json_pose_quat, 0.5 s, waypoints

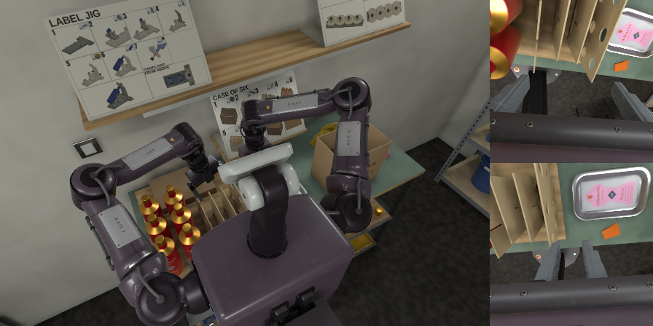R 490 -197 332, 0 0 -100, 1 -100 0, 29. L 476 -18 331, -12 -22 -97, 17 -97 20, 110. Base. Camera -192 147 1214, 61 -27 -75, -44 -90 -4
{"right": {"position": [0.490, -0.197, 0.332], "rotation": [0.001, 1.000, 0.003, -0.002], "gripper": 0.029}, "left": {"position": [0.476, -0.018, 0.331], "rotation": [0.105, 0.989, 0.079, -0.070], "gripper": 0.110}, "base": [0.000, 0.000, 0.000]}

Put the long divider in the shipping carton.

{"left": {"position": [0.512, 0.029, 0.331], "rotation": [-0.001, 1.000, 0.002, 0.000]}}
